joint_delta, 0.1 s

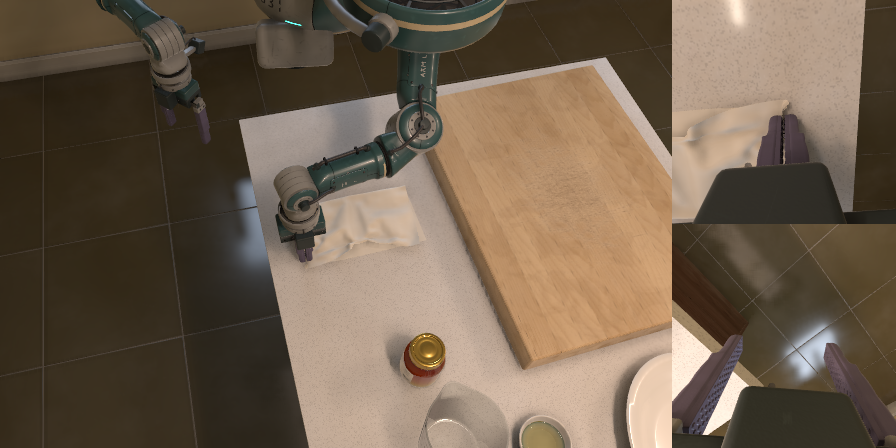R joints 75 41 -86 115 -103 89 -106, 301 -131 82, 0 0 -100, 0 -100 0, 77. L joints 55 32 -61 74 59 -92 80, 391 206 13, -3 3 -100, 70 -71 -5, 2. Torso joints 658. Camera 836 514 1029, -45 -25 -86, -52 86 2

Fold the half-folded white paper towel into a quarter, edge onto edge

R501499501499501500500500 L518534511557530461518498
